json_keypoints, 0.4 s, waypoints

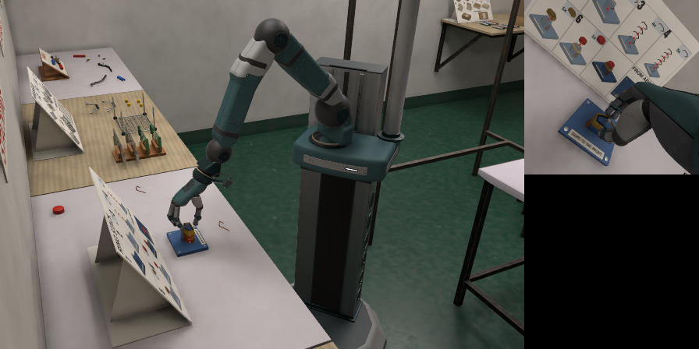R 484 -288 70, 3 4 -100, 77 -64 0, 28, tips 15 23 124, 21 66 125, 4 68 124. Base. Camera 1541 435 916, -80 -37 -47, -42 91 2
{"arm": {"points": [480.1, -292.9, 189.6, 465.1, -272.6, 69.8, 502.2, -303.8, 69.7], "thumb": [14.7, 23.4, 124.1], "index": [21.1, 66.1, 124.7], "middle": [3.9, 67.7, 124.4]}, "base": [0.0, 0.0, 0.000]}

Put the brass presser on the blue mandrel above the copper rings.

{"arm": {"points": [480.2, -293.2, 188.7, 459.9, -267.8, 68.8, 508.8, -309.6, 68.9], "thumb": [15.2, 17.6, 124.6], "index": [21.2, 76.3, 125.5], "middle": [3.8, 76.8, 125.5]}, "base": [0.0, 0.0, -0.001]}
